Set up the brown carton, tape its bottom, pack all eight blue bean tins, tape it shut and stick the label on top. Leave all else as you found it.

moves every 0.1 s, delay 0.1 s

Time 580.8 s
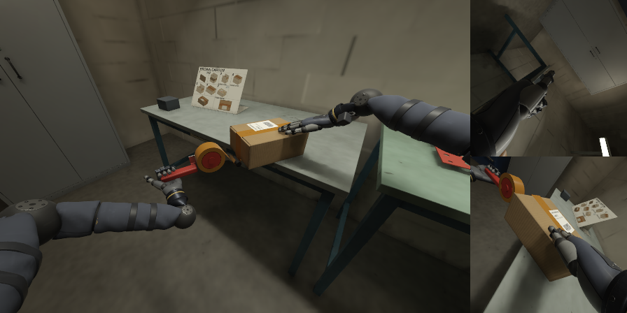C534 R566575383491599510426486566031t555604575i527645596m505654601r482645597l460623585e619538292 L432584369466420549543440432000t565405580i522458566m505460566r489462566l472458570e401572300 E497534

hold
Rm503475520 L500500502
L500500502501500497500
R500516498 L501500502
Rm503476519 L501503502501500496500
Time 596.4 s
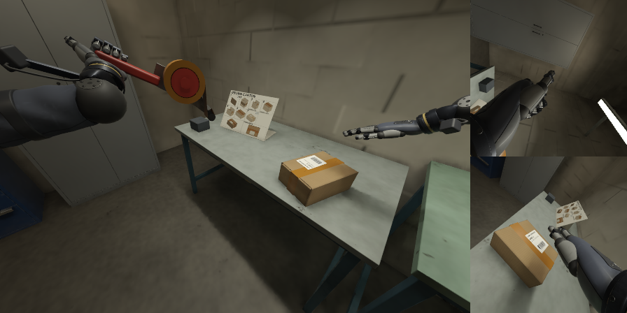C534 R622575370492599511436487576030t555604575i527643597m504654601r482645598l460623585e633543272 L429491368511425565571460442000t565405580i522458566m505460566r489462565l472459569e383526276 E497534

R500480500m500499501e500481500 L500478499e501480500
R499482499e500482500 L501480499e500482501
R500482499e500482500 L500481500e500482501
R500481499e500482500 L500481500e500481501
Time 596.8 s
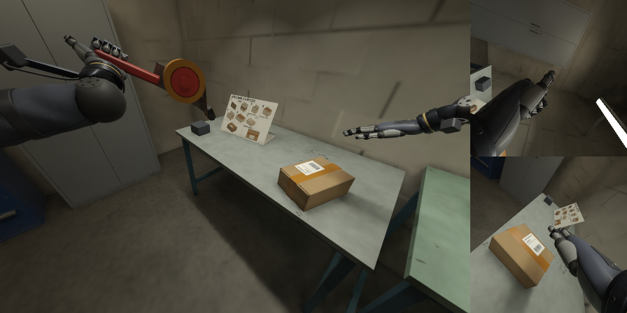C534 R622574370492599511436487576030t555604575i527643597m504653602r482645598l460623585e632542272 L429490368511425565571460442000t565405580i522458566m505460566r489462565l472459569e383526276 E497534

R500481499e500481500 L500480499e500481500
R500482499e500482500 L500481499e500482500
R500482500e500483501 L500481499e500482501
R500481500e500481501 L500480500e500480501
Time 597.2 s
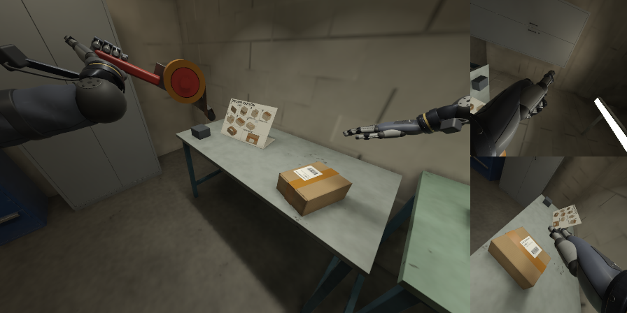C534 R622574370492599511436487576030t555604575i527643597m504653602r482645598l460623585e632543272 L429490368511425565571460442000t565405580i522458566m505460566r489462565l472459569e383526276 E497534

R500481499e500480500 L500479500e500480501
R500483499e500481499 L500482499e500481501
R500487499e501483499 L500486499e499483501
R500492499e501489500 L500491499e499489501
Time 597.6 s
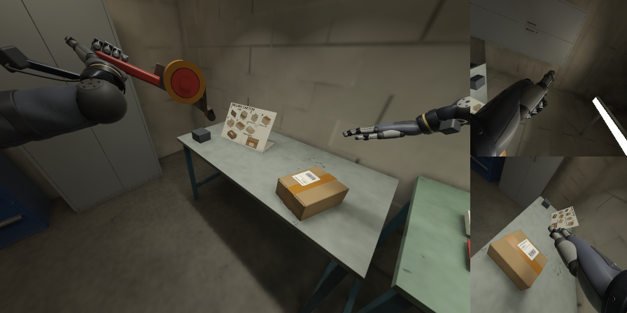C534 R622575370492599511436487576030t555604575i527643597m504653602r482645598l460623585e633544272 L429491368511425565571460442000t565405580i522458566m505460566r489462565l472459569e383527276 E497534

R500496499 L501495500
hold
hold
hold
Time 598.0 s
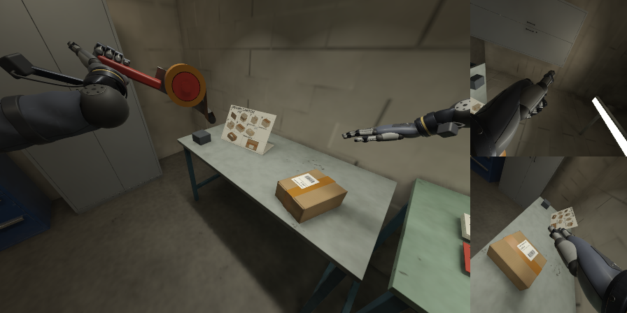C534 R622577370492599511436487576030t555604575i527643597m504653602r482645598l460623585e633544272 L429493368511425565571460442000t565405580i522458566m505460566r489462565l472459569e383527277 E497534

hold
hold
B504500502
B511500507
L499499501 B520500512
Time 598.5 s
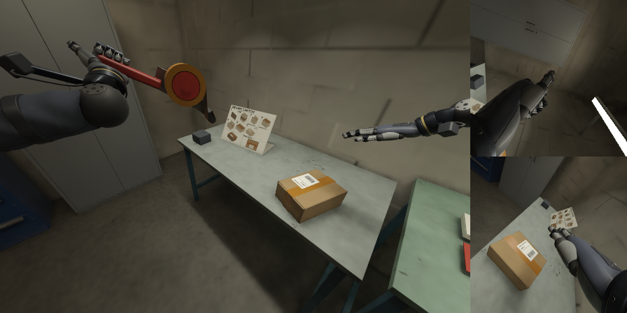C534 R622576370492599511436487576030t555604575i527643597m504653602r482645598l460623585e633544273 L429492368511425565571460442000t565405580i522458566m505460566r489462565l472459569e383527277 E497534

B528500516
B536501520
R499501503 B544501526
L499499501 B551501529
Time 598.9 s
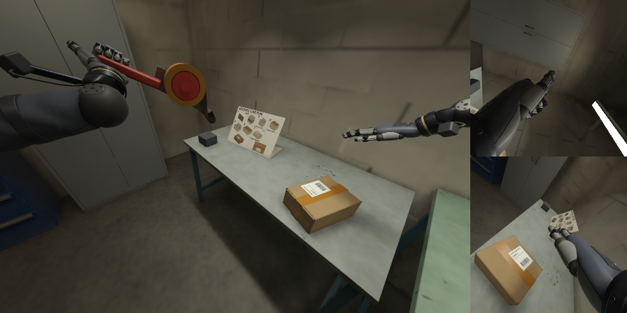C534 R622576370492599511436487576030t555604575i527643597m504653602r482645598l460623585e633544272 L429492368511425565571460442000t565405580i522458566m505460566r489462565l472459569e383527277 E497534

B556501532
B561502536
B565502540
B568503540
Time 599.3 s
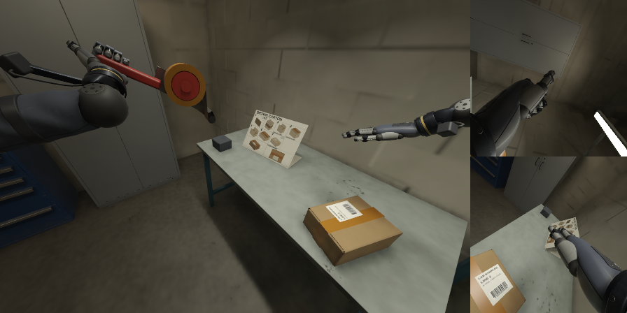C534 R622576371492599511436487576030t555604575i527643597m504653602r482645598l460623585e632544273 L429492368511425565571460442000t565405580i522458566m505460566r489462565l472459569e383528277 E497534

L498499500 B570503541
R498499500 B571503541
B571503541
B570503541
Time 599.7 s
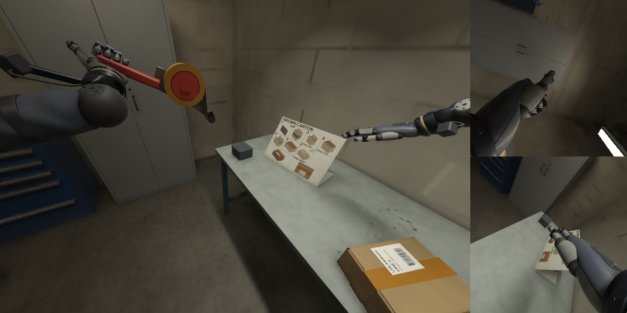C534 R622576371492599511436487576030t555604575i527643597m504653602r482645598l460623585e633544272 L429493368511425565571460442000t565405580i522458566m505460566r489462565l472459569e383528276 E497534

B568503539
B564502537
B559502534
R501498497 B554502532
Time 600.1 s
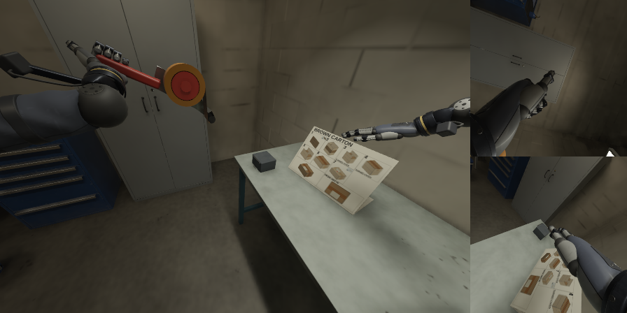C534 R622577371492599511436487576030t555604575i527643597m504653602r482645598l460623585e633544272 L429493368511425565571460442000t565405580i522458566m505460566r489462565l472459569e383527276 E497534

B548502529
B541501523
B533501518
R502499496 L502497497 B525501514
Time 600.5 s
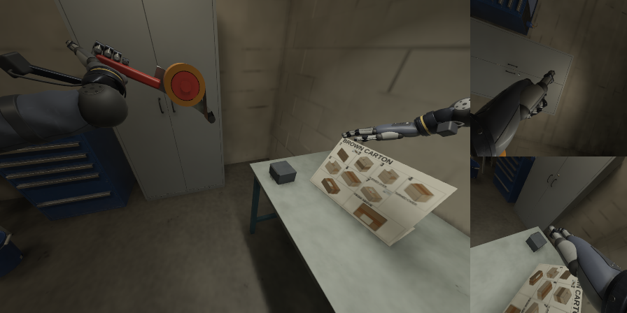C534 R622576370493599510436487576030t555604575i527643597m504653602r482645598l460623585e633544272 L429493368511425565571460442000t565405580i522458566m505460566r489462565l472459569e383527276 E497534

B517501510
hold
B501500499
B499500493
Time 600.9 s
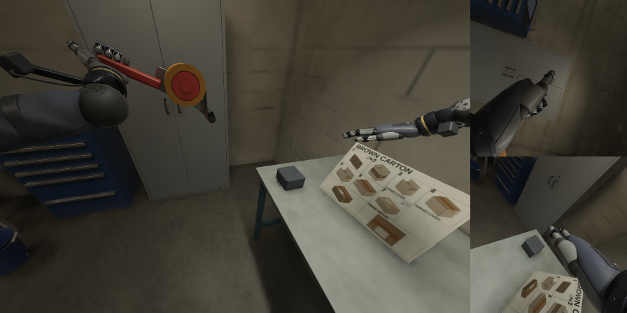C534 R622577370493599510436487576030t555604575i527643597m504653602r482645598l460623585e633544271 L429493368511425565571460442000t565405580i522458566m505460566r489462565l472459569e383527276 E497534

B498500485
B497500476
R501500500 L502499501 B496501468
R502500499 B495501460
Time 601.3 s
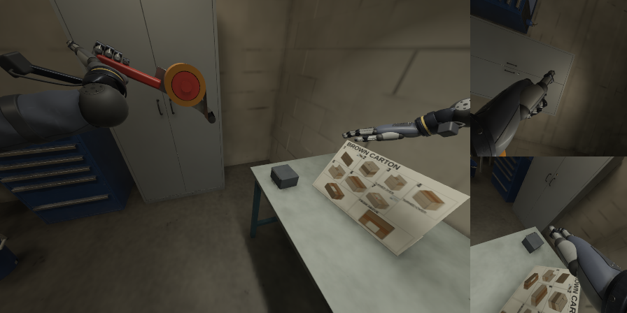C534 R623576370493599511436487576030t555604575i527643597m504653602r482645598l460623585e633544272 L429493368511425565571460442000t565405580i522458566m505460566r489462565l472459569e383527276 E497534

B494501452
R502499497 L501497498 B494501445
L501498499 B493501439
B492501434
